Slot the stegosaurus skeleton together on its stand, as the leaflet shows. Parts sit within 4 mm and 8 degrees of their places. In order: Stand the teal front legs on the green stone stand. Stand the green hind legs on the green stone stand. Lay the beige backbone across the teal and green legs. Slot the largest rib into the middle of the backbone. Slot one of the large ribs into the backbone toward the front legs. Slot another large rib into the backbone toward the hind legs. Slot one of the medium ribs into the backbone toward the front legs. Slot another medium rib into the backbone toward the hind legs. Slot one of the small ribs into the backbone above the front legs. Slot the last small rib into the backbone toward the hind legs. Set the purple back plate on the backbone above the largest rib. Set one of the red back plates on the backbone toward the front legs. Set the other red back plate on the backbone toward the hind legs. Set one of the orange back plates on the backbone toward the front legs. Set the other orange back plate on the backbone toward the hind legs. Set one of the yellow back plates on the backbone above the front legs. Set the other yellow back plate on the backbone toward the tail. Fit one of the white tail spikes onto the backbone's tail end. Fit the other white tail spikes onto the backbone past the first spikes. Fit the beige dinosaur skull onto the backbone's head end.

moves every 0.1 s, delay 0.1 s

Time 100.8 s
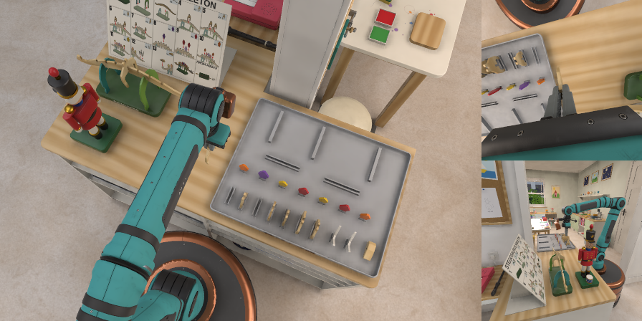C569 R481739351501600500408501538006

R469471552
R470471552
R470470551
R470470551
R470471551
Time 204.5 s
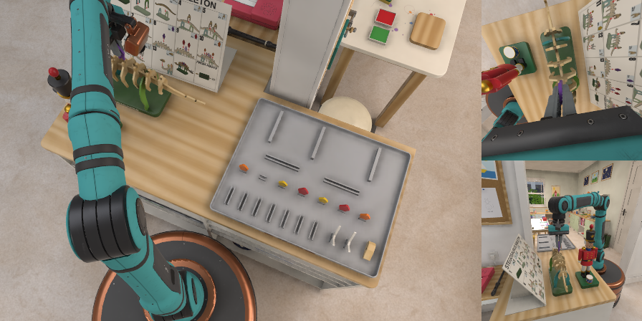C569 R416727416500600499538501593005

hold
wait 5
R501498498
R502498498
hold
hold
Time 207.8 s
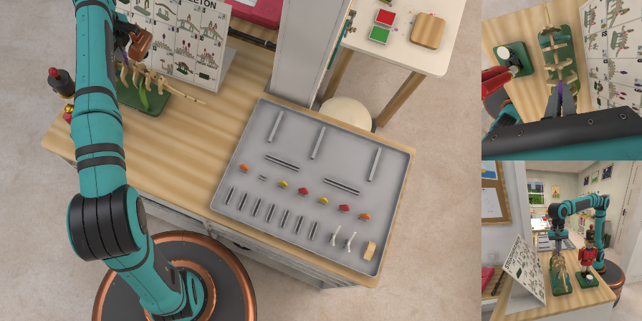C569 R417734416500600499538501593005

R501501499
R501502499
hold
R500499499
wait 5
R501499499500499500515
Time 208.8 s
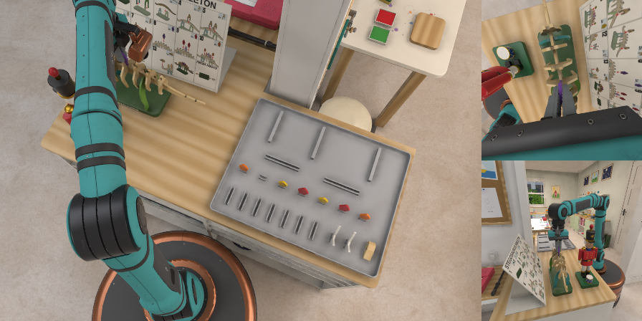C569 R417734416500600499538501593005

R501498499500499500513
hold
hold
hold
hold
R500491498
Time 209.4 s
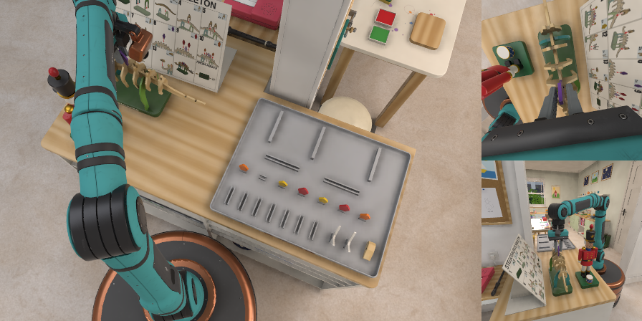C569 R417734416500600499537501593018

R500482498
R502471497
R507465495501500500504
R520470487
R534478478
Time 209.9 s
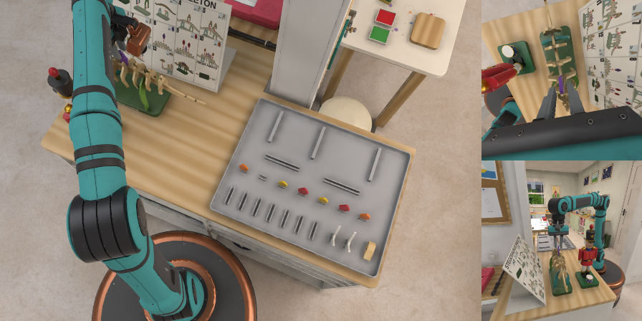C569 R418726416500600500537500593022

R546488471500500500500
R553494467
R556498464
R557501462
R556504462
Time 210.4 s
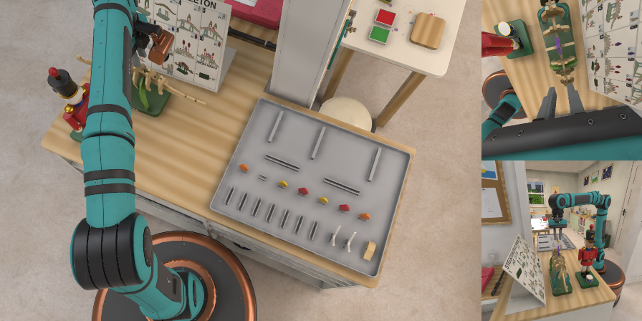C569 R436722405500600500537500593022

R555507462
R554512462
R554515462
R554518462
R554519463500501499500
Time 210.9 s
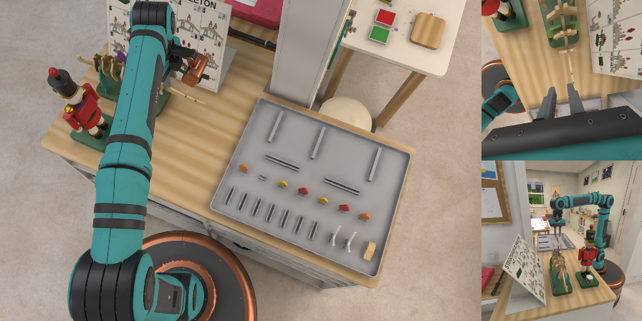C569 R457726391499600500537500593022

R554519462
R553519461
R554518462
R554518463
R555518463
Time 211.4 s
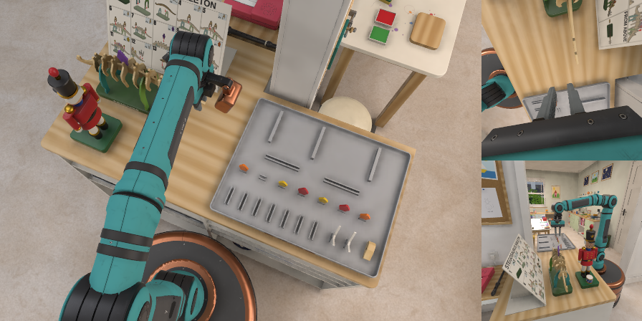C569 R478734377499600500538500593022

R555518462
R555517461
R555516462
R555517463
R556517465
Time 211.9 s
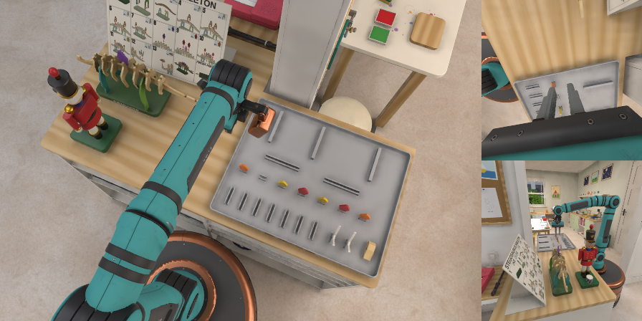C569 R499741363499600500538500593022

R556518464
R556519463
R556519462500501499500
R555519461
R554518461
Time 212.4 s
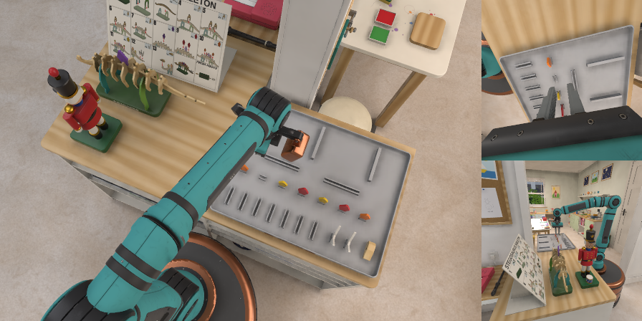C569 R520748350499600500538500592022

R554517462
R553516463
R553515465
R550517466
R545521468
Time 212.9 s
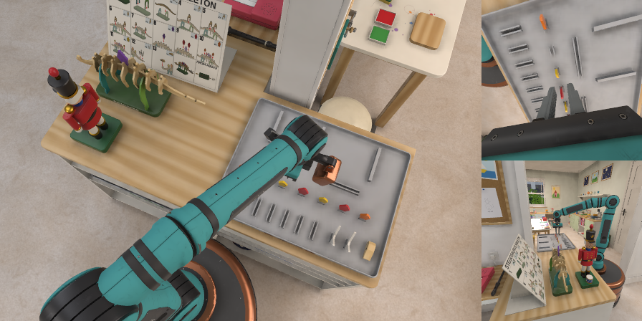C569 R541755336499600501539500592022

R533530476
R521538484
R510540492
R504538496
R501532498
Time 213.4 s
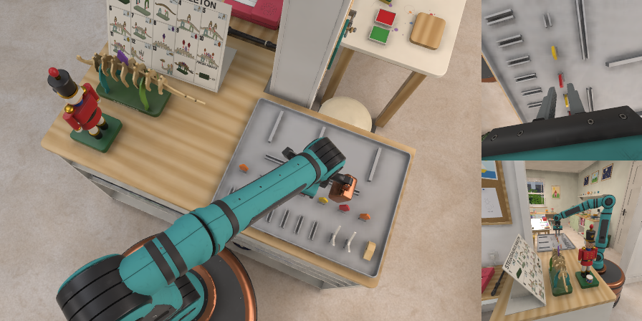C569 R552768329499600500539500592022

R500526499
R500519500
R500513500
R499507500
R499503499
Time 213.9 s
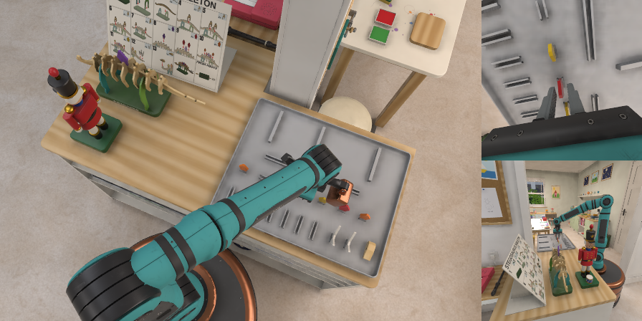C569 R552777328500600500539500592022

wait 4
R499499500
R498499501
hold
R498499500
hold
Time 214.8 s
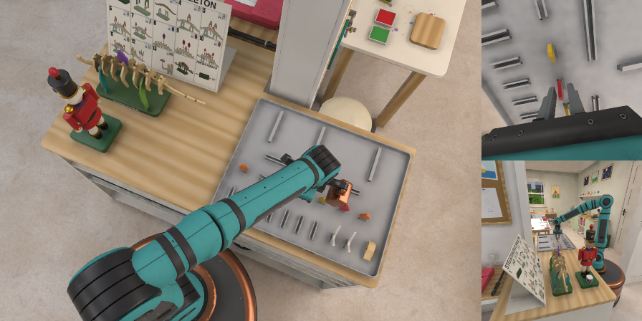C569 R552778329500600500539500592022

hold
R499499500500500500478
hold
hold
hold
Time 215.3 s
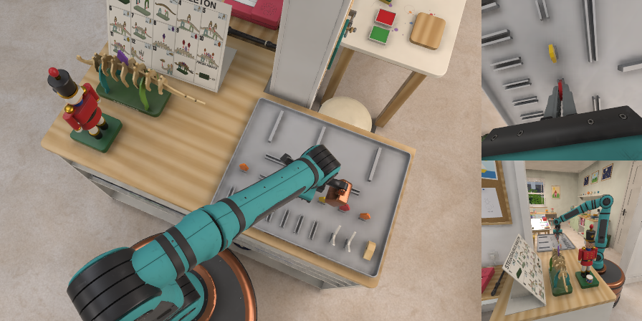C569 R552778329500600500539500592006

hold
hold
R499498499
R499491499
R499483499
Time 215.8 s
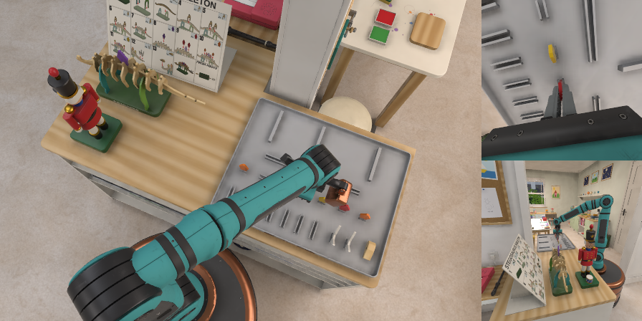C569 R552778329500600500539500592005

R499470499
R497460500
R492454505
R484453511
R473459519
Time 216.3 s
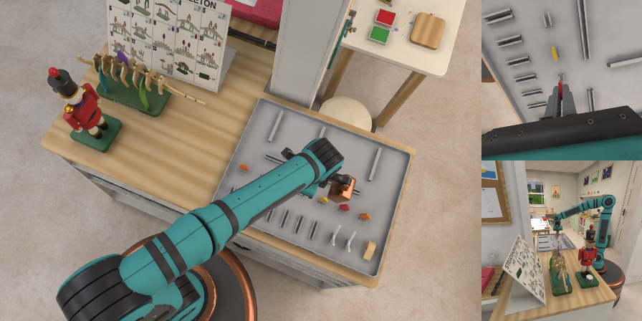C569 R551766329500600500539500592005

R462465526
R455471530
R452474532
R450475532
R450475533
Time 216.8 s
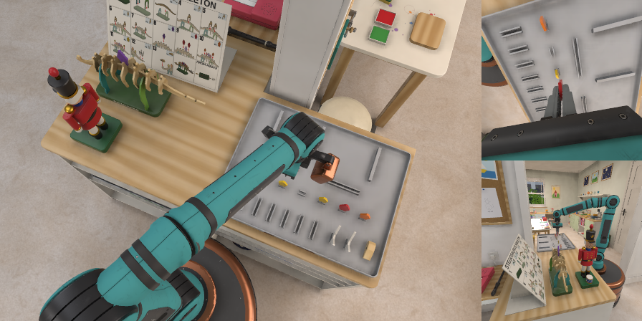C569 R536753339501600500539500592005

R449475534
R449475534
R448476534
R448477533
R448476533
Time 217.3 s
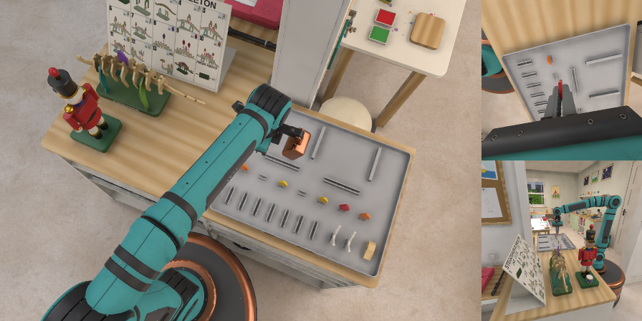C569 R517744352501600500539500592005

R449475534
R449475534
R449474535
R449475535500499501500
R449474535
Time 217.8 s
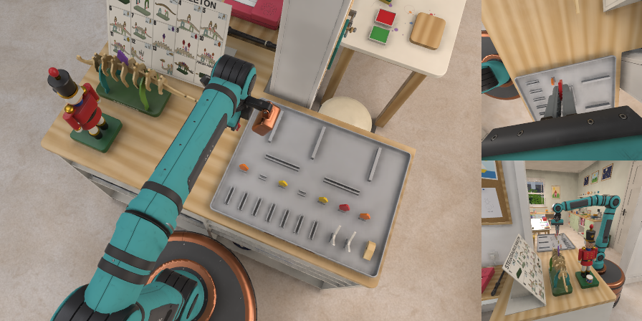C569 R498735365501600500539500592005

R449475535
R449475534
R449474534
R450473533
R450473533
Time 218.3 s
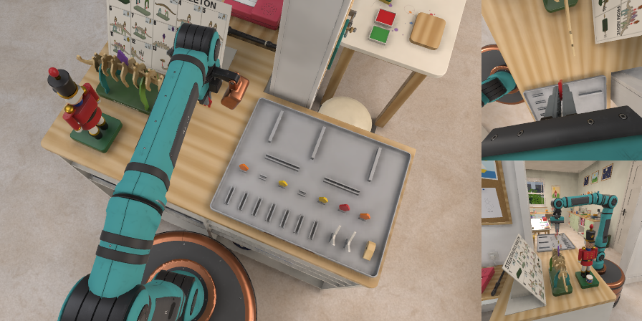C569 R478725378501600500538500593005

R449473533
R448477533
R447482533
R446487532
R444492532
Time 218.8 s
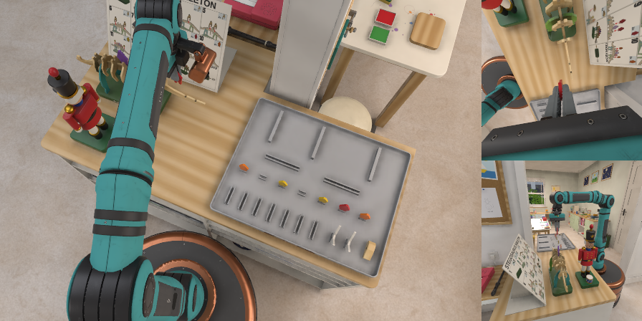C569 R458716391501600500538500593005

R443495531
R442497532
R442498531
R442498531
R443497531
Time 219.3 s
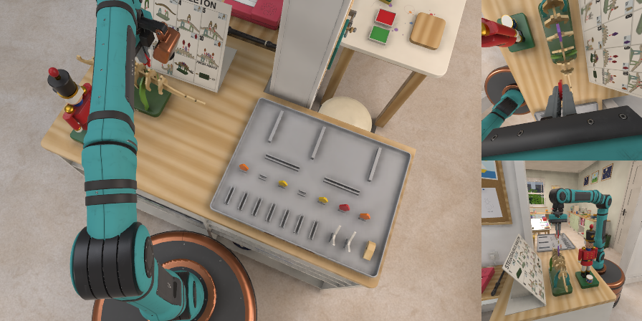C569 R436715404501600499538500593005

R444497532
R444498532
R446501530
R454510525
R465519518
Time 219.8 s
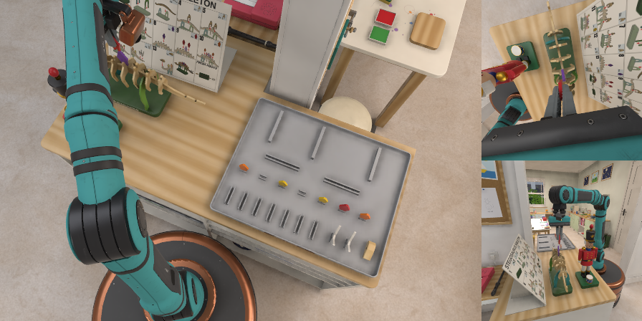C569 R415714416501600499538500593005

R479528511
R490532505
R496530502
R499524500
R500515499
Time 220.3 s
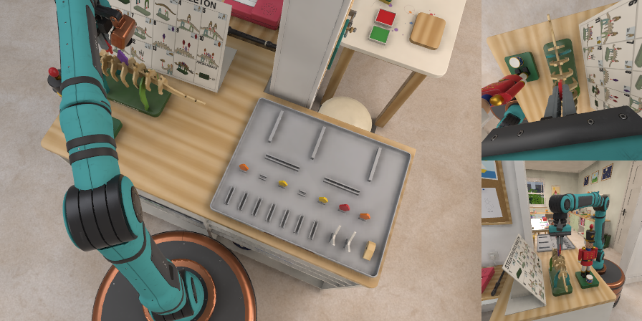C569 R407725420500600500538500593005

R500508499
R500502499
hold
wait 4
R502498498
hold
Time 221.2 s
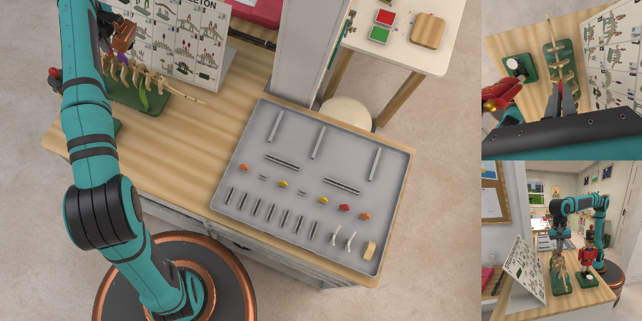C569 R407729420500600500538500593005

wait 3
R501499498
R502500498
R503501498
R503503498
R502504498
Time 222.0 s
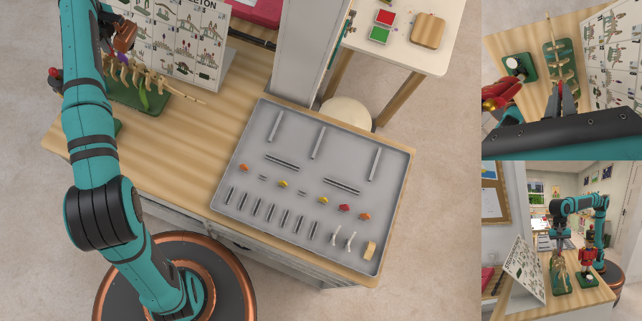C569 R408729420500600500538500593005

R501504499
R500504499
R500503499
R500504499
R501504499
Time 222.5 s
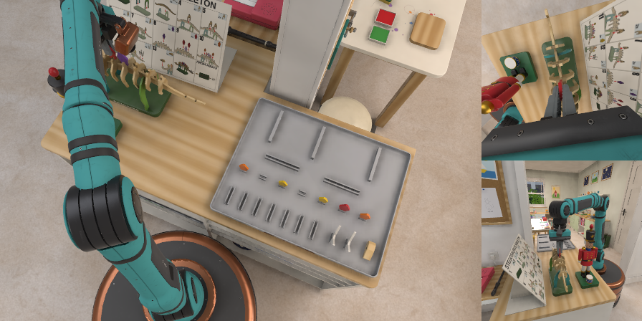C569 R408731420500600500538500593005

R501504499
R501504499
R501504498
R501504498
R501504498
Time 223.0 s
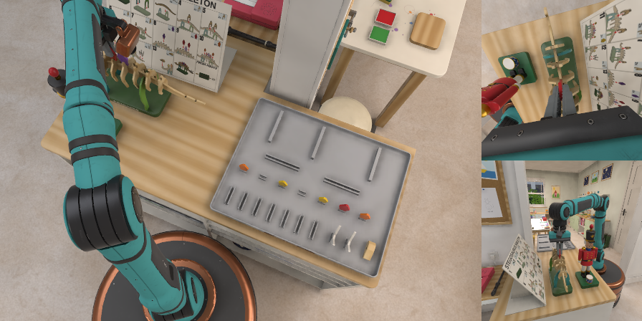C569 R408733420500600500538500593005

R500503499
R500502499
R500501499
R500501499
hold
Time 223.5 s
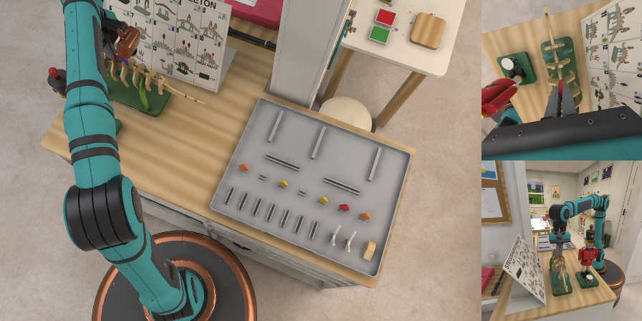C569 R408735420500600500538500593005

R500501499
R501501498
hold
hold
hold
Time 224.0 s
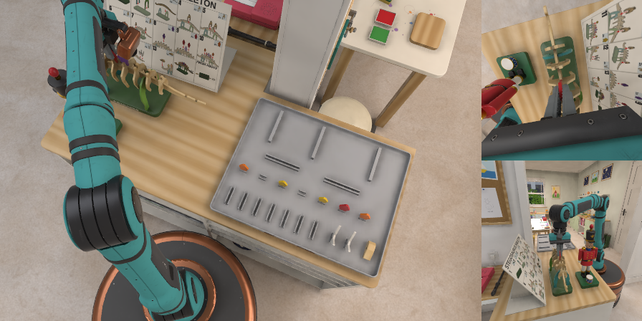C569 R408735420500600500538500593005

hold
R500499499
hold
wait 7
R501499499500500500514
R501499499500500500513
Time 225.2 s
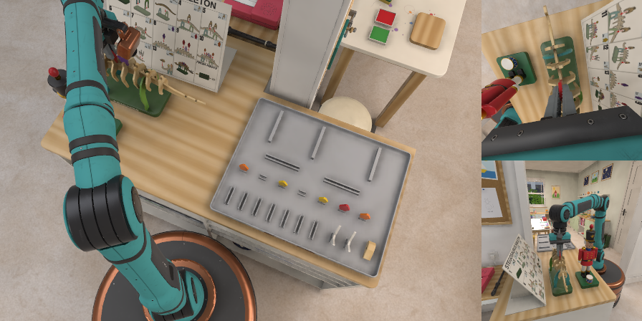C569 R408735420500600500538500593005

R501500499
hold
hold
hold
R500491499
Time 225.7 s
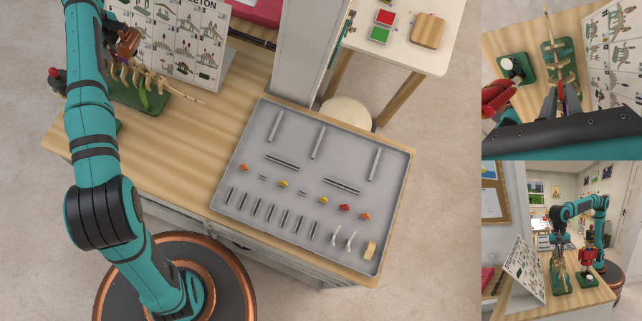C569 R408736420500600500538500593018

R501482499
R502470498501500500500
R506463495
R517465489
R529472482500500500505
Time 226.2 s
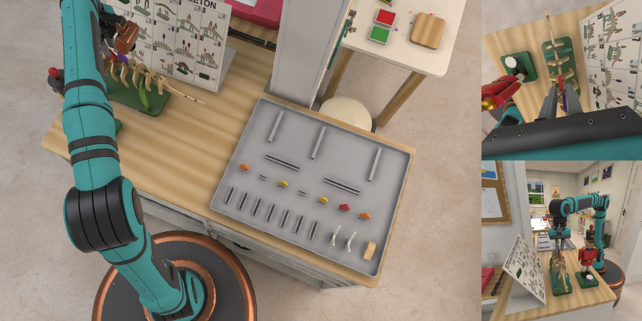C569 R409727419500600500538500593018

R543483475
R551492470
R557497467
R559500465
R560501465
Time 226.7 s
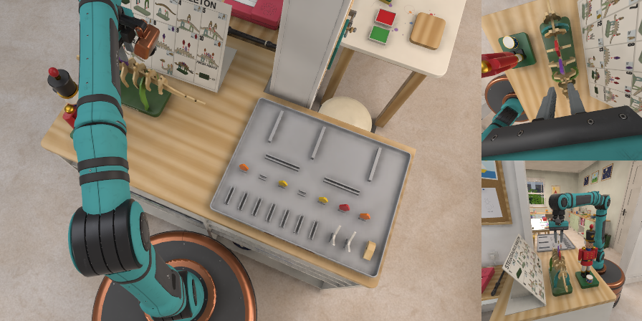C569 R426722410500600500538500593023

R559502465500500499503
R558504465
R558506464
R557509463500500500495
R556511463
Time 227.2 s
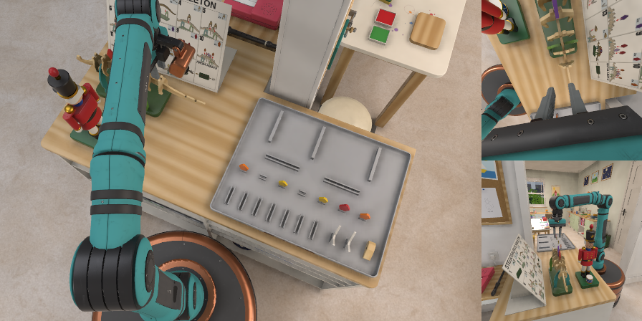C569 R449724397500600500538500593025

R556512462
R555513463500500499500
R556513463
R556514465
R556514465
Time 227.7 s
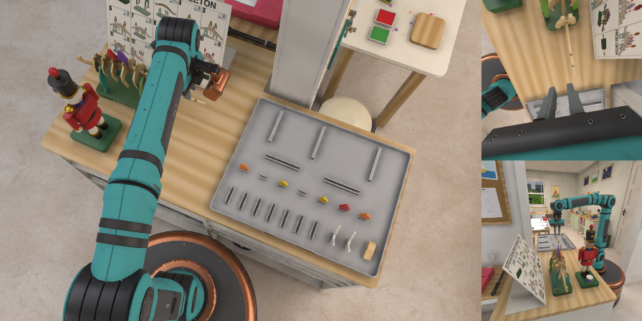C569 R470729384499600500538500593021

R556514465
R557513465
R557512465
R556513465
R555514464
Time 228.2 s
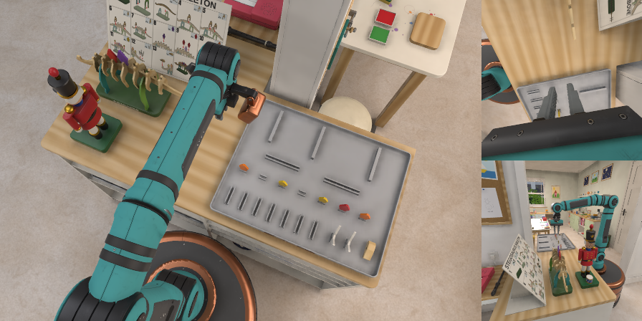C569 R492735371499600500538500593021

R556514464
R557515463
R557514463
R557515463
R557514463
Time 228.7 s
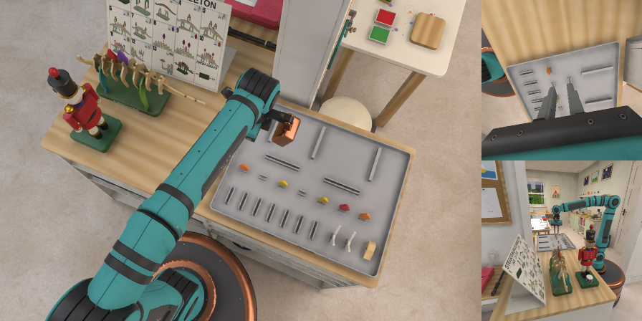C569 R514741357499600500538500593021

R558514464
R558514465
R558514465
R558515464
R558515464
